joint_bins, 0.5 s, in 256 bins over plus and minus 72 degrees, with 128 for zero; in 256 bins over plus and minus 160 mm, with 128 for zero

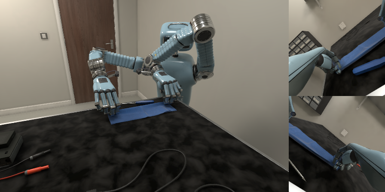R joints 104 91 -80 107 116 -30 -13, 637 -149 23, 12 12 -99, 69 70 17, 0, tips 16 81 124, 25 92 127, 7 93 127, -11 90 122, -28 93 106. L joints 153 31 -102 125 101 -105 156, 450 34 23, 12 13 -98, -69 -70 -18, 0, tips 16 -78 126, 24 -92 127, 6 -93 127, -12 -94 122, -28 -97 107. Torso joints 190. Camera 1134 183 334, -86 -33 -38, -36 93 1

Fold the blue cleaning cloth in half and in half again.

128 128 128 128 128 128 128 0 128 128 128 128 128 128 128 128 128 128 128 128 128 128 128 129 129 129 128 129 127 127 51 127 133 130 128 121 128 128 122 128 128 123 128 129 122 127 128
